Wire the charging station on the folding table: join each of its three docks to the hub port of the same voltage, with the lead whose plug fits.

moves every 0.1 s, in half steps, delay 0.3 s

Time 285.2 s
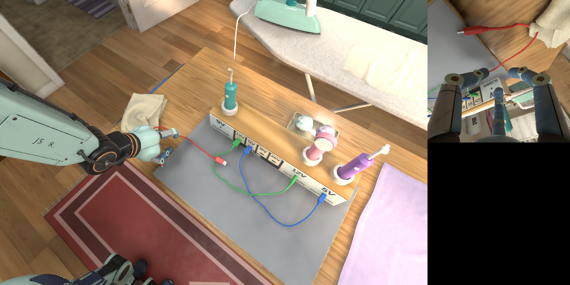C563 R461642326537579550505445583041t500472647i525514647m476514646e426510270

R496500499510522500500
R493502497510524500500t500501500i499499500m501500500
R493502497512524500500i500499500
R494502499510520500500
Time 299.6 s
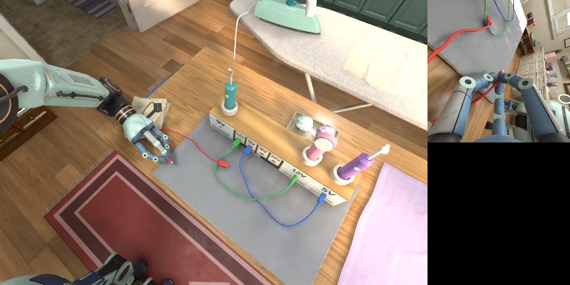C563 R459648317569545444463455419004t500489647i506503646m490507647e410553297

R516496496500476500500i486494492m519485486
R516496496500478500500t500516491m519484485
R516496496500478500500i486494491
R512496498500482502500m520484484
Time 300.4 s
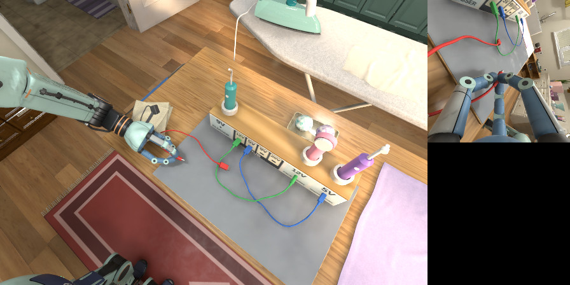C563 R466647317582546466489455412003t500489646i505503645m490507647e410543295

Rm522482482
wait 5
R506498499500490498500
R514498500500480498500
R518500499500476500500
R518500499502476500500
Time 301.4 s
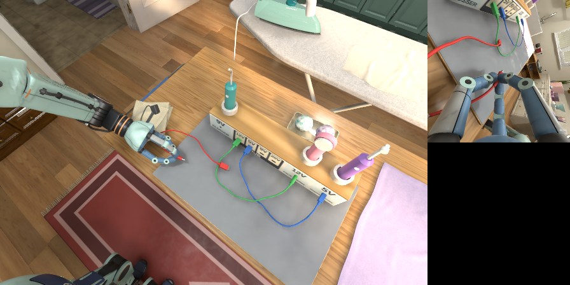C563 R466647317583545467489455411003t500489646i505502645m490507647e410543295

R520498499502476500500t501518489i485494491
R518498499500476498500
R518500501500476498500
R518500501500478500500
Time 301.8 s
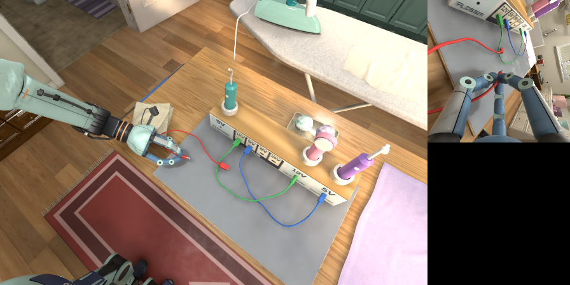C563 R470647317588545482504455411003t500489647i505502645m490507647e412539293

R520500501500478500500
R520500501500476500500
R518500501500476500500
R518498501500476498500
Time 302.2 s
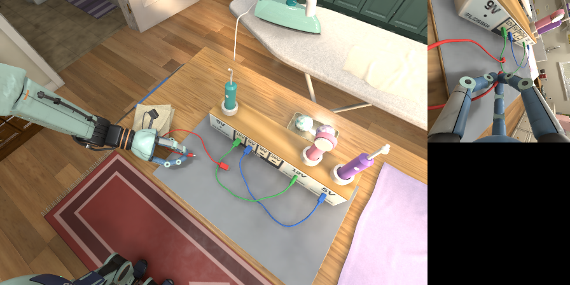C563 R474647318590544497519455413003t500489646i505503645m490507647e415537291

R518498501500476498500t501518489i486494491m522481481
R516500502500476500500
R515502504502478500500
R515502506502478498500
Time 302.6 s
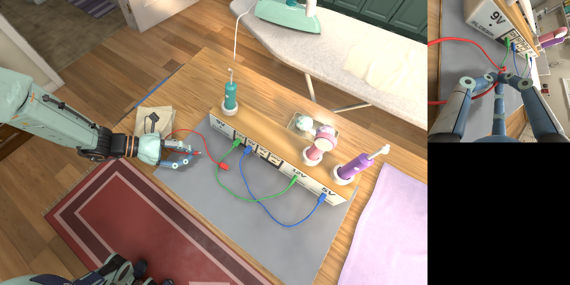C563 R478647319589544513534454418003t500489646i505503645m490507647e419535289

R515502506500476498500
R515504506500476498500
R515504506502476500500
R513502506502476500500i486495492
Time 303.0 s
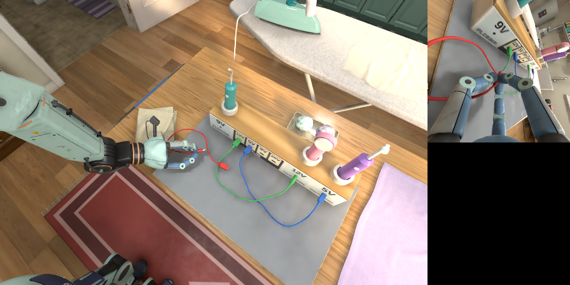C563 R482647320586543528547454424003t500489646i505503645m490507646e425534288

R515500506502476498500
R515502508502476498500
R515502506500476498500
R515500506500476500500
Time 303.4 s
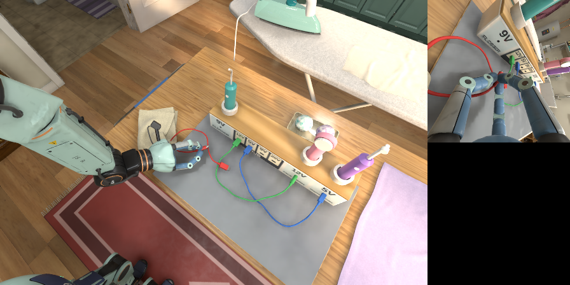C563 R484647322580542543559454434003t500489646i505503645m490507646e432535285

R515500508502478500500
R514502510502478498500
R512504510504476497500
R512504512504476497500
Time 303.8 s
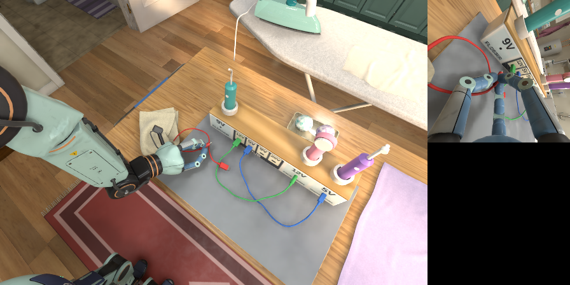C563 R487648324572541556569454445003t500489646i505503646m490507646e439536281

R512504512504476497500t501519489i487494492m522480480
R512506512504476497500
R510506511504478497500
R512504512504480497500
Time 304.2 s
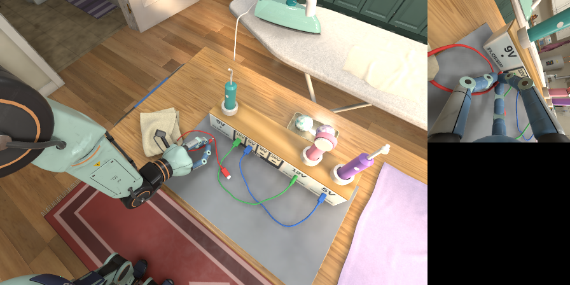C563 R490648327562538568577453456003t500489646i505503646m490507646e447538278

R512504514502486500500
R512506514
R507504509
R503502504
